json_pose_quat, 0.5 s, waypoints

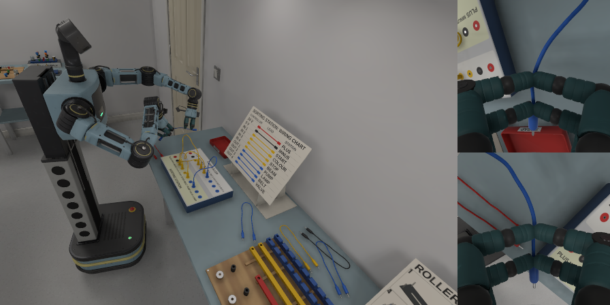R 405 10 136, 21 19 -96, 86 -51 9, 0, tips 19 -5 109, 19 6 110, -19 6 108, -19 -7 108. L 542 73 121, -23 -37 -90, 3 92 -38, 0, tips 19 5 109, 19 -6 109, -19 -6 108, -19 6 108. Base. Camera 403 -1167 862, 26 77 -58, 96 -25 9
{"right": {"position": [0.405, 0.010, 0.136], "rotation": [0.029, -0.858, -0.495, -0.138], "gripper": 0.000, "thumb": [0.019, -0.005, 0.109], "index": [0.019, 0.006, 0.110], "middle": [-0.019, 0.006, 0.108], "ring": [-0.019, -0.007, 0.108]}, "left": {"position": [0.542, 0.073, 0.121], "rotation": [0.111, -0.038, -0.974, 0.192], "gripper": 0.000, "thumb": [0.019, 0.005, 0.109], "index": [0.019, -0.006, 0.109], "middle": [-0.019, -0.006, 0.108], "ring": [-0.019, 0.006, 0.108]}, "base": [0.000, 0.000, 0.000]}

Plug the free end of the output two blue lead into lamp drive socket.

{"right": {"position": [0.462, 0.015, 0.208], "rotation": [0.059, -0.878, -0.406, -0.247], "thumb": [0.019, 0.002, 0.104], "index": [0.019, -0.006, 0.101], "middle": [-0.019, -0.003, 0.101], "ring": [-0.019, 0.002, 0.101]}, "left": {"position": [0.563, 0.104, 0.157], "rotation": [0.215, 0.289, -0.855, 0.373], "thumb": [0.019, -0.008, 0.096], "index": [0.019, 0.013, 0.089], "middle": [-0.019, 0.012, 0.090], "ring": [-0.019, -0.012, 0.090]}}
